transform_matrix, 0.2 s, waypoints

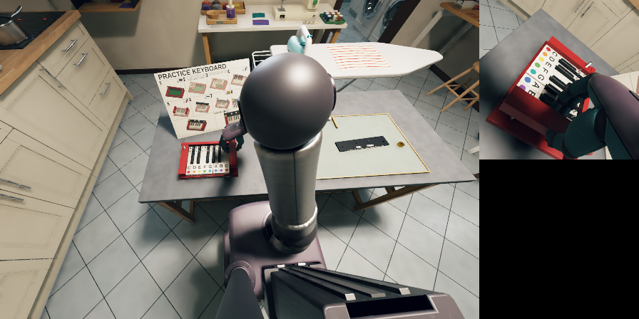R 383 149 106, -4 0 -100, 0 100 0, 24, tips 14 28 124, 23 67 125, 6 67 125, -10 42 56, -22 42 51. Base. Head -4 60. Camera 8 149 666, 50 -4 -87, -8 -100 0
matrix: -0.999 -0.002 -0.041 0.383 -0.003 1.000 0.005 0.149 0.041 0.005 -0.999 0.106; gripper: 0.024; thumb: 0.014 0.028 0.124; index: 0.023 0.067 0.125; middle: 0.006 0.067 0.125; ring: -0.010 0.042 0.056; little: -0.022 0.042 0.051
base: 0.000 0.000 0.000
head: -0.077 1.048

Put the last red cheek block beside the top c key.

matrix: -0.999 -0.003 -0.041 0.383 -0.003 1.000 0.005 0.148 0.041 0.005 -0.999 0.101; gripper: 0.009; thumb: 0.016 0.044 0.120; index: 0.023 0.060 0.123; middle: 0.006 0.058 0.122; little: -0.021 0.041 0.051
